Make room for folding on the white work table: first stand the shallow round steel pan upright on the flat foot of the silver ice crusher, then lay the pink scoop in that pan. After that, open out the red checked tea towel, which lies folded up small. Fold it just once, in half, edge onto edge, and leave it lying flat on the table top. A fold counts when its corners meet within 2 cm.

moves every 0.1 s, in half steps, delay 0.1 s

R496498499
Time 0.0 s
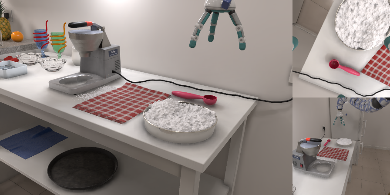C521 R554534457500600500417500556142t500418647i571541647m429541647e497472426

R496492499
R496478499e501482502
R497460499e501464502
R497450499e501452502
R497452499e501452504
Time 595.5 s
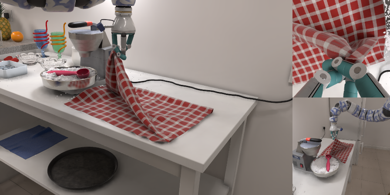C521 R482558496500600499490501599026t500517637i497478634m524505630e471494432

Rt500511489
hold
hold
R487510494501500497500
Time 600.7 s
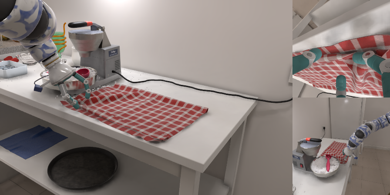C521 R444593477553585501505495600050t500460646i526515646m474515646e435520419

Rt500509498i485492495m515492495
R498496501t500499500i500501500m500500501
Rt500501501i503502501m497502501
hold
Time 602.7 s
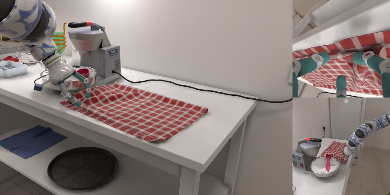C521 R444592477553585501505495600044t500470647i525515646m474515647e435520419

hold
hold
hold
hold
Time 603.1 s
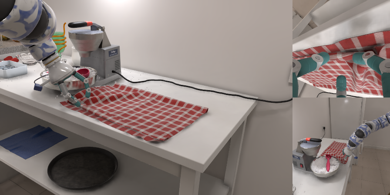C521 R444592477553585501505495600044t500470647i525515646m474515647e435520419

hold
hold
hold
hold
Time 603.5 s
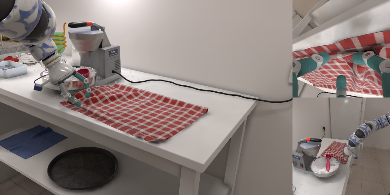C521 R444592477553585501505495600044t500470647i525515646m474515647e435520419

hold
hold
hold
hold
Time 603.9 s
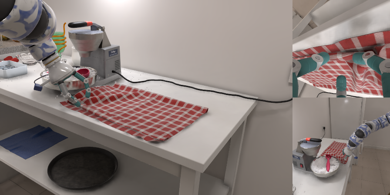C521 R444592477553585501505495600044t500470647i525515646m474515647e435520419

hold
hold
hold
hold
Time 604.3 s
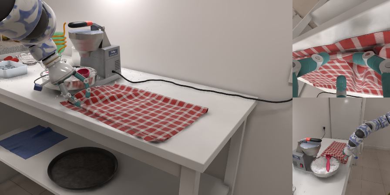C521 R444592477553585501505495600044t500470647i525515646m474515647e435520419

hold
hold
hold
hold
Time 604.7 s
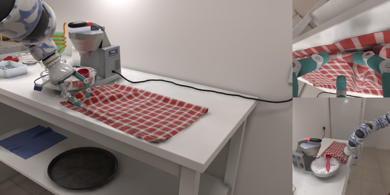C521 R444592477553585501505495600044t500470647i525515646m474515647e435520419

hold
hold
hold
hold
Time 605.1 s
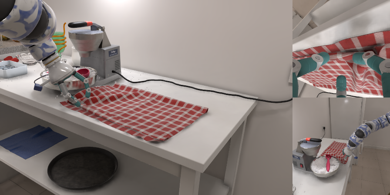C521 R444592477553585501505495600044t500470647i525515646m474515647e435520419

hold
R503480497t500496500i505502500m496502500
R506462494t500484500i515508500m486508500
R508452493502504506500t500478500i520511500m481511500
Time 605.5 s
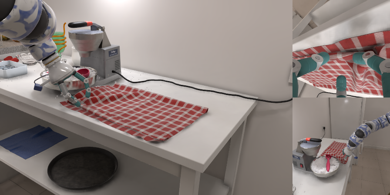C521 R444591477553585501505495600049t500467647i528516647m472516647e435519418

R507454495502508512500i515509500
R508462497504514518500e513486487
R508472499503518522500e521484493
R508478499504520524500e530478496
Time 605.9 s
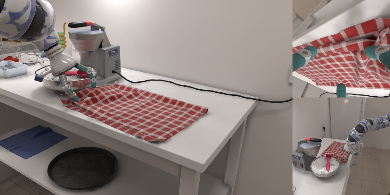C521 R446584476547588500511494599088t500447647i545526647m455526647e437516416

R507480502505520526500e535474498
R505480502505520526500e539472497
R504482501505520528500e540474494
R504482501505522528500e542474492
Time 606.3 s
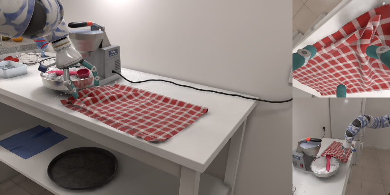C521 R447581477533594498523495597089t500447647i545526647m455526647e443512416

R505482502507522527500e544470491
R505482502507522527500e545470491
R504482501505520528500e538480487
R504482499505520526500e537480485
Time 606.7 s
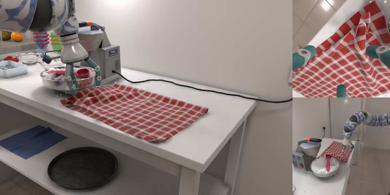C521 R447578477518598498535496593089t500447647i545526647m455526647e450508414

R504482501505520526500e535482486
R504484501505518521500e530484483
R504486501504514518500
R500492500502508512500
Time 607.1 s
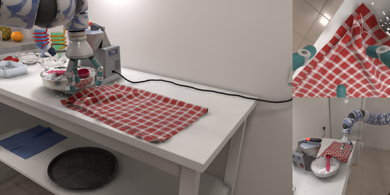C521 R448576477503600499546499589089t500447647i545526647m455526647e455505412

hold
R497498499501502502500
hold
hold
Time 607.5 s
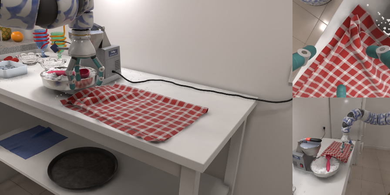C521 R448575477500600500548500588089t500447647i545526647m455526647e455506412

hold
hold
hold
hold
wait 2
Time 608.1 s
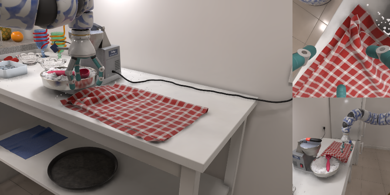C521 R448575477500600500548500588089t500447647i545526647m455526647e455506412

R519502500500502500500
R544506499500504500500
R578510498500508500500
R603512498500512500500
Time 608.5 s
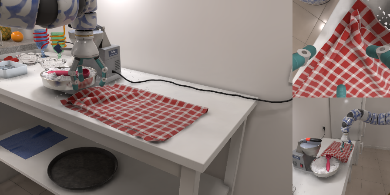C521 R456577477499600500551501586089t500447647i545526647m455526647e457506411

R622514498499512498500e532508500
R633514498501514497500e533512503
R637516497501514497500e537508508
R638516497501514497500e543498515
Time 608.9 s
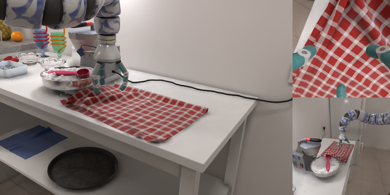C521 R475579477499600500556501583089t500447647i545526647m455526647e463507412

R638516495499514498500
R638516495499514496500
R638516497501514496500
R637518497501514496500
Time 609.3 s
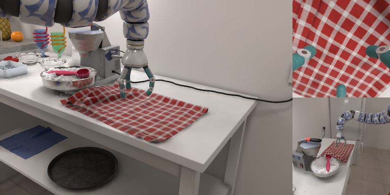C521 R501583476498600500563502577089t500447647i545526647m455526647e471506417

R627526494501516496500
R618532491501518496500
R604538489501520496500
R588542486499520496500
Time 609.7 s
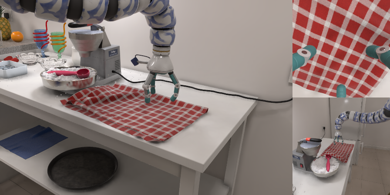C521 R518588475498600500570502571089t500447647i545526647m455526647e476507426

R564542490499516496500
R540538494498510494500
R519538493
R508534497501502496500
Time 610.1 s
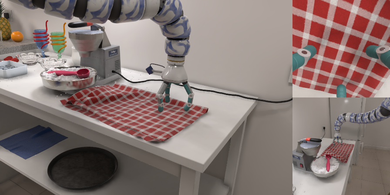C521 R527595473498600500575502566089t500447647i545526647m455526647e478508433

R502524499
hold
R496502501
hold
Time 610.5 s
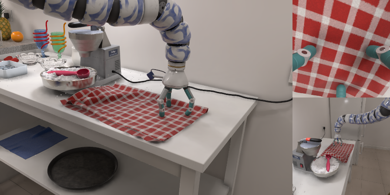C521 R528598473500600500575500566089t500447647i545526647m455526646e477510434

Rm499501500
hold
R503500501i501501500
R518500502
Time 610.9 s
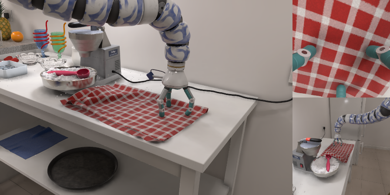C521 R528598473500600500575500566090t500447647i545526647m454526646e477510434

R532500506i501501500
R542500506
R544500506e521470573
R544500506e526468576
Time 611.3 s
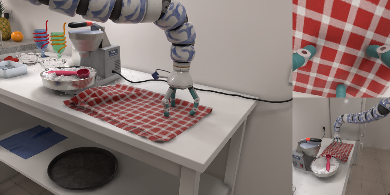C521 R534598474499600501575500566090t500447647i546526646m455525646e480507442

R544500506m498502501e529470566
R542500505m498503501e535472558
R537500504
R525500504
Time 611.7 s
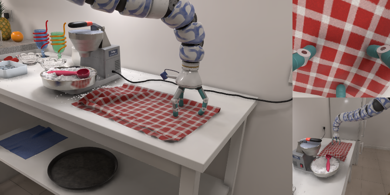C521 R542598475500600500575500566090t500447647i547526646m455526646e485502452

Rm498503501
Ri499501500
Rm498503501
R497500497
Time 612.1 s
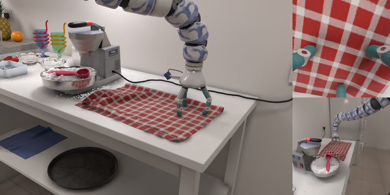C521 R544598476500600500575500566091t500447647i546527646m454527647e486501454

hold
hold
hold
Ri499499501
